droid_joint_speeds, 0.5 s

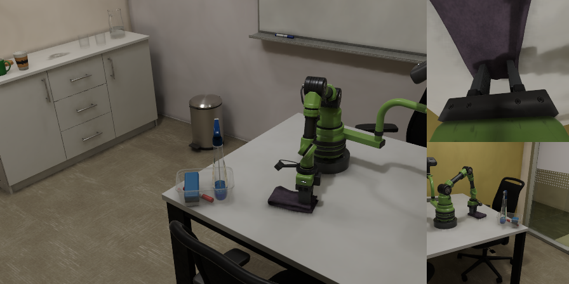R joints -18 56 109 -4 17 82, 288 92 34, 0 0 -100, -93 -36 0, 34. Camera 1471 820 960, -64 -62 -46, -67 74 -6

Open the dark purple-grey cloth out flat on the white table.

[0.00, -0.06, 0.00, -0.02, 0.07, -0.06, 0.64]
